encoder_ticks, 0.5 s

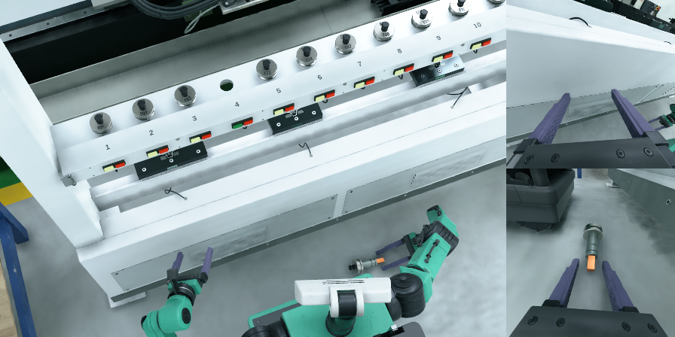R joints 55 50 -137 40 -160 -79 27, 291 -301 15, 6 87 -50, 100 -7 -1, 45. L joints -22 38 58 130 -88 79 -4, 389 279 426, 78 -43 -46, -29 -89 34, 80. Torso joints 77. Camera -256 279 2338, 40 -11 -91, -34 -94 -3
2677,2620,494,2501,222,1143,2351,45,1796,2475,2705,3532,1051,2946,1998,80,77

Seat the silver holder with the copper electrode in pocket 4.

2765,2764,457,2711,267,1238,2330,63,1796,2475,2706,3532,1051,2946,1998,80,77
